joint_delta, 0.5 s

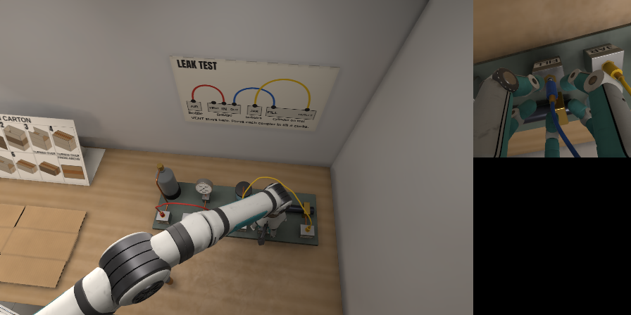R joints 32 72 51 6 56 -74, 679 -367 113, 7 5 -100, 79 61 9, 43, tips 0 -29 147, 27 -9 147, 17 24 147, -17 24 147, -28 -9 147. Torso joints 788. Base. Camera 337 -389 1069, 49 19 -85, 37 -93 0

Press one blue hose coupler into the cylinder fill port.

R501501501500498499494t500504498i495502497m496495497r504495497l506501498 B500500500
